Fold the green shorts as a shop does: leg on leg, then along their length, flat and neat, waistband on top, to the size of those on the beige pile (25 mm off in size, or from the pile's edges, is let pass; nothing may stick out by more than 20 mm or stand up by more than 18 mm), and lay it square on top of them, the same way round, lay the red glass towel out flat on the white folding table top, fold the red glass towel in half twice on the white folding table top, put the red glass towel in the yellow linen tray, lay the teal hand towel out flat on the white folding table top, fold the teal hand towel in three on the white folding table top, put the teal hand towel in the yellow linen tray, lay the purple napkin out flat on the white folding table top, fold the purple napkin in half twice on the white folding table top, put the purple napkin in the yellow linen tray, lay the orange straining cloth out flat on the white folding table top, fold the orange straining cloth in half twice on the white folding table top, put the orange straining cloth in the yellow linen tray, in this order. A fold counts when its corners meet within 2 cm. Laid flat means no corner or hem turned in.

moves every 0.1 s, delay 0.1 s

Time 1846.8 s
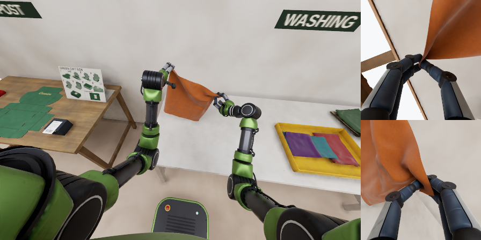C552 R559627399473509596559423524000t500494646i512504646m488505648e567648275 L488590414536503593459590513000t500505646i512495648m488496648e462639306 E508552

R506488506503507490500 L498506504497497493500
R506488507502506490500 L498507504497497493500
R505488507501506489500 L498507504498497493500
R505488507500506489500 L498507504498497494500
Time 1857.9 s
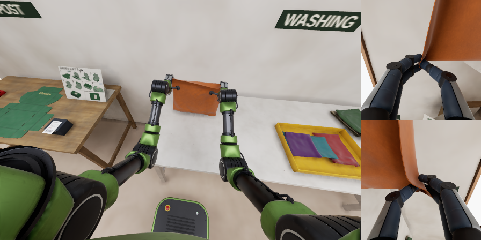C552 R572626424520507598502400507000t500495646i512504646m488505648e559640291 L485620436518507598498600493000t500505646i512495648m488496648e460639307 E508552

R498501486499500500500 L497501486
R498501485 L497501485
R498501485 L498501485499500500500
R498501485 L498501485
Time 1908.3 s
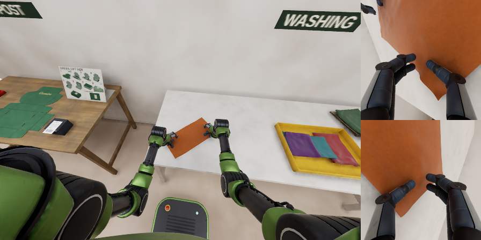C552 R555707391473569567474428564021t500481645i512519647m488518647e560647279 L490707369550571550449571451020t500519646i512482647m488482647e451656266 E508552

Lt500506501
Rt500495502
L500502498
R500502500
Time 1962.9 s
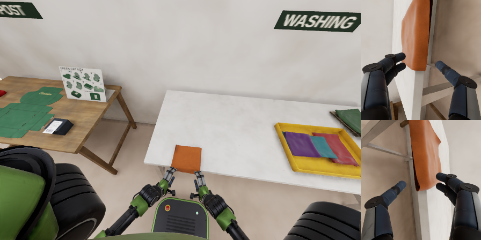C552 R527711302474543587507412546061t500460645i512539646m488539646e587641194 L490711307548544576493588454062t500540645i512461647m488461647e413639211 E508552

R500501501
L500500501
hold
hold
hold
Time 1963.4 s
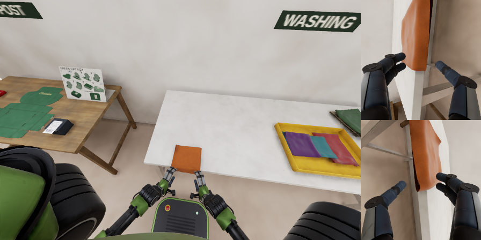C552 R527711302474543586507412546061t500460645i512539646m488539646e586641194 L490711307548544576493588454062t500540645i512461647m488461647e414639211 E508552

R501501501501500500500 L500502501501500500500
R501503501503500500500t500499500i500501500m500501500 L500504501502500500500t500501500
R501505503504500499500 L501507502504500499500
R500506503506500499500 L501508504506500499500
R500506505507500499500 L501509505507500499500
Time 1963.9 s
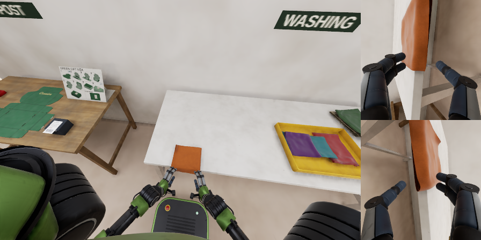C552 R527712302474541588507410544062t500460645i512539646m488539646e586641194 L490712308548542577493589455062t500540645i512461647m488461647e413639212 E508552

R500507505508500499500 L501508506508500499500
R500506506508500499500 L501507506508500499500
R500505506508500499500m500499500 L502506507508500499500
R501504508507500499500 L502505508507500499500
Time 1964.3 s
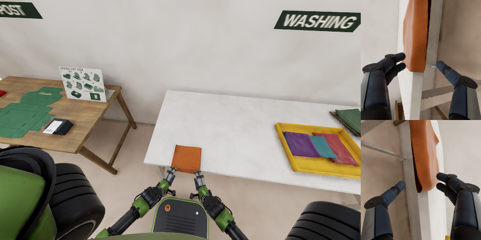C552 R527714304475533591505407536063t500460645i512539646m488540646e588642197 L491715310549534580495593464062t500541645i512461647m488461647e413640214 E508552

R501503508505500499500t500501500i500499500 L502504509505500499500t500499500i500501500m500501500
R501503508504500499500t500504500i500497500m500497500 L501503509504500499500
R501502509504500499500t500501500i500499500m500499500 L501502510504500499500
R502502509504500499500t500504500i500496500m500496500 L501501510504500500500t500496500i500503500m500503500
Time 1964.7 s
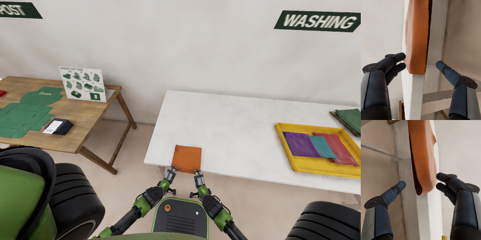C552 R527715307475527593504404529061t500460645i512539646m488539646e586643198 L491716313549528583496595471062t500540645i512461647m488461647e415642215 E508552

R502500509505500499500t500504500i500496500m500496500 L501501510505500500500i500503500m500503500
R502499509504500500500t500505500i500495500m500495500 L501499508505500500500t500495500i500505500m500505500
R501498508504500500500t500502500i500499500m500499500 L501498507504500499500t500495500i500505500m500505500
R501497506503500500500t500506499i500495499m500495499 L501496505503500499500t500495500i500505500m500505500
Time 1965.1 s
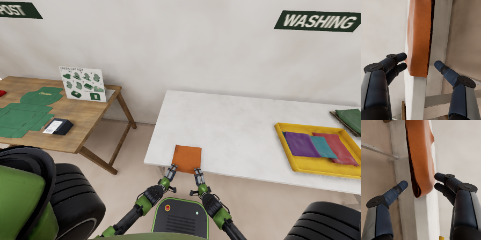C552 R528715310475522594503403523053t500465645i512535646m488535646e584644198 L492716316549523584496597476055t500537645i512464647m488464647e417643216 E508552

R500496504t500504500i500495500m500495500 L500496503t500495500i500505500m500505500
R501496502 L500497501501500500500t500497500i500502500m500502500
Rt500503500 Lt500493499i500506499m500506499
R500499500t500500501 Lt500498500i500502500m500502500
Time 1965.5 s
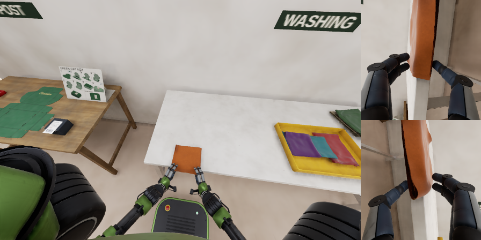C552 R528714312475519595503402521044t500469645i512530646m488530646e582645198 L492715317550520584497598479045t500531645i512469647m488469647e418644216 E508552

Rt500505500i500497500m500497500 Lt500493499i500506499m500506499
Rt500499500i500499500m500500501 Lt500502500i500499500m500499500
hold
Ri500501500m500501500 Lt500504501
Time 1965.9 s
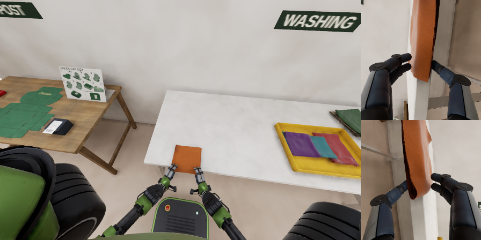C552 R528714312475520595503402521040t500471646i512528646m488528646e582645198 L492715317550520584497598479036t500526645i512473646m488473646e418643216 E508552

hold
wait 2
Rt500501500i500499500m500499500 L500499500t500498499m500501500
R500499500t500505499i500496499m500496499 L500498499t500494499i500503500m500503500
R499497500499501500500t500504500i500496500m500496500 L500496499499500500500t500495500i500504500m500504500
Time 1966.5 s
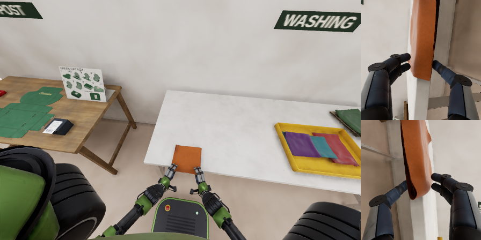C552 R528714312475519595503402521042t500469645i512529646m488529647e582645198 L492715317550520584497598479042t500530646i512471646m488471646e418643216 E508552

R499495500t500504500i500496500m500495500 L499495499t500492500i500508500m500508500
R499495499498500500500t500498501i500496501 L500494499498500500500t500499500i500500501m500501500
R500495499497500500500i500492500m500492500 L500495499496500501500t500494499i500503500m500504500
R501495500494500500500t500501500i500495500m500495500 L500495500494500501500t500493498i500505499m500505499
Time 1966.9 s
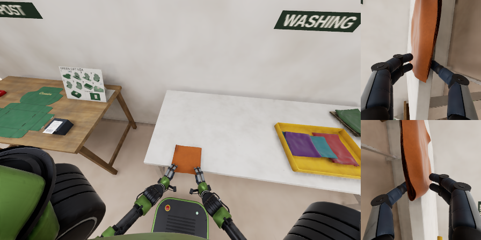C552 R528713312476521595503403522034t500473645i512524646m488524646e583644198 L492713317550521584497597478030t500524645i512476646m488477646e418643215 E508552

R501495500491501501500t500506499i500499499m500498499 L500495500492500501500t500491498m500506499
R500494500490500501500t500504500i500498500m500498500 L500495500491500501500t500499500i500502500m500502500
R499494499491500501500t500505500i500496500m500496500 L500494499490500501500t500499502i500503501m500503501
R499495499493500501500t500504501i500496501m500497501 L500494499492500501500t500499502i500503501m500503501
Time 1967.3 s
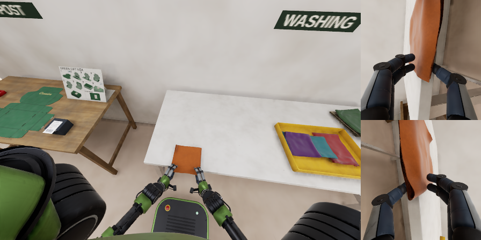C552 R528711312476529593504405531027t500475645i512520646m488520646e581644196 L492712317549529582496595469019t500517644i512480646m488481646e419643213 E508552

R500496499494500501500t500505500i500496500m500496500 L500495500494500501500
Rt500505500i500495500m500495500 Lt500495500i500505500m500505500
R500498500t500506500i500495500m500495500 Lt500495500i500505500m500505500
Rt500505500i500495500m500495500 Lt500495500i500505500m500505500
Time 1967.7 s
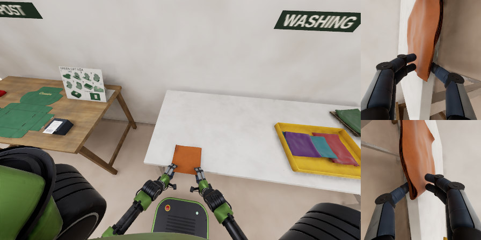C552 R528710311476536590505408538018t500480646i512515647m488515646e580644196 L492710316549536580494592462016t500516646i512483647m488484647e421643212 E508552

Rt500505500i500495500m500495500 Lt500495500i500505500m500505500
Rt500505500i500495500m500495500 Lt500495500i500505500m500505500
Rt500505500i500495500m500495500 Lt500494500i500505500m500505500
Rt500505500i500495500m500495500 Lt500494500i500506500m500506500
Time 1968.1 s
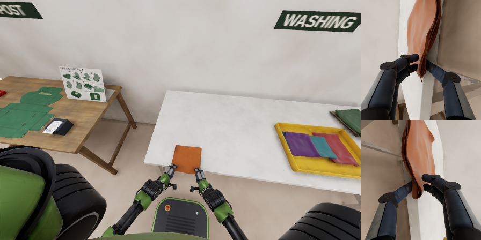C552 R528710311476536590505408538007t500486646i512510647m488510647e580644195 L492710317549536579494592461005t500511646i512488647m488489647e421643212 E508552

Rt500506500i500495500m500495500 Lt500493499i500506499m500506499
Rt500506500i500494500m500494500 Lt500498499i500508499m500508499
Rt500502499i500493499m500493499 Li500506498m500509498
Rt500506498i500495498m500494498 L501500501t500491496i500507497m500507497
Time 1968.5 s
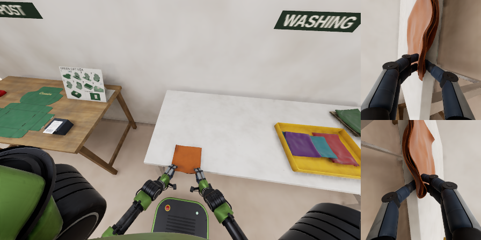C552 R528710311476536590505408538002t500488647i512507648m488508648e580644196 L492710316549536579494592461003t500510647i512490648m488491648e421643212 E508552

Rt500513495i500490496m500490496 Lt500484493i500510495m500509495
Rt500518492i500488494m500487494 Lt500480491i500513494m500512494
Rt500519491i500486493m500486493
Lm500513494
hold
Rt500518492i500487494
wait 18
R500497500 L500496501
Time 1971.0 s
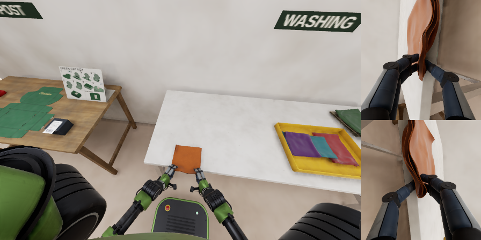C552 R528710311476536590505408538001t500488647i512506648m488507648e580644196 L492710316549536579494592461002t500510647i512491648m488492648e421643212 E508552

R501493501 L500492501
R501487502499500501500 L499486502499500500500
R501483503 L499481502
R501480503499499501500 L499478503499500500500t500486494i500510496m500510496
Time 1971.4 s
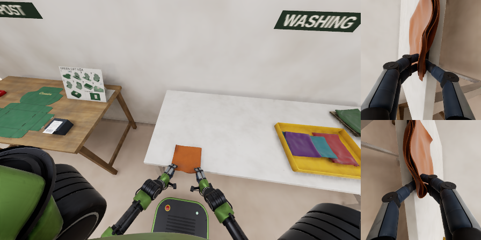C552 R528707311475536590506408539001t500488647i512506648m488507648e579644195 L492707317549537579494592461002t500510647i512491648m488492648e421642212 E508552

R501479504499499501500 L500478503t500489496i500508497m500507497
R501479505 L500478505
R501479507500500500500 L500479506i500508497
R501479508 L501479508
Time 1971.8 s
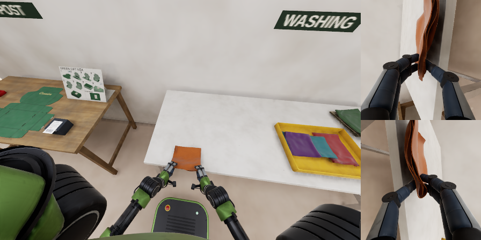C552 R529700313474537589506409540001t500488647i512506648m488507648e577643193 L492700318549537579494592460002t500510647i512490648m488491648e421642210 E508552

R501479509501500500500 L502480509
R501480510 L502480511501500500500
R501481511501500500500 L501481511
R502482512 L501481512
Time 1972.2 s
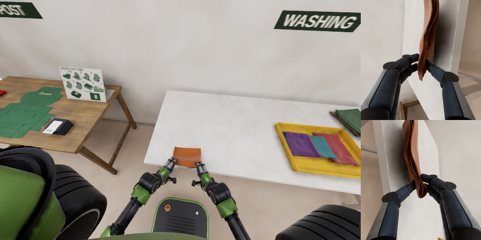C552 R529692316474537589506408539001t500488647i512506648m488507648e575644193 L492693321549537579494592461002t500510647i512490648m488491648e423642210 E508552

R502482513 L501482512501500500500
R502482513501500500500 L502482513
R502482514 L502482514
R502483514 L503482515
